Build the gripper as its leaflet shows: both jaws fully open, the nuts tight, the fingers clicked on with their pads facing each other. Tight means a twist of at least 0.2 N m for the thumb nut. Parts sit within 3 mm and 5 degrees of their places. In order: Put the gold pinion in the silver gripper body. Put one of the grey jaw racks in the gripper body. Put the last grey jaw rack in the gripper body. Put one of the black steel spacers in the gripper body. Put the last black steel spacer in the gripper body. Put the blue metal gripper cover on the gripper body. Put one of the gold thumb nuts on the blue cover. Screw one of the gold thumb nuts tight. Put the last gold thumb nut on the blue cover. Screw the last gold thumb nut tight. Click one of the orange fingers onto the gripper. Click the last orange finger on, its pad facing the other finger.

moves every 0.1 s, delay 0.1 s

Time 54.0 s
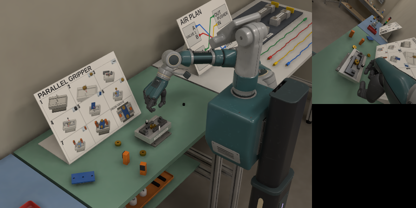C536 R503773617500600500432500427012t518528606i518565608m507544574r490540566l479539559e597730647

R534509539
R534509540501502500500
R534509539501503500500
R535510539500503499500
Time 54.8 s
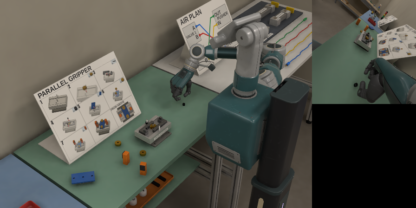C536 R530783648500600500426500432012t518528606i518565608m507544574r490540566l478539560e622726643

R501510499e500499500
R500503498501501500500
R500501498
hold
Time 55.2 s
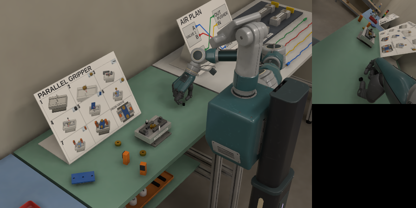C536 R532789650500600501426500433012t518528606i518565608m507544574r490540566l478539560e622726643

hold
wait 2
R500505499
R500510499
R500511499
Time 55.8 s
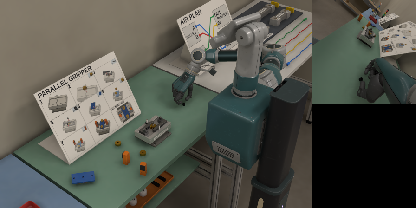C536 R531789650500600501426500433012t518528606i518565608m507544574r490540566l478539560e622726643

R500509499
R500505498
hold
hold
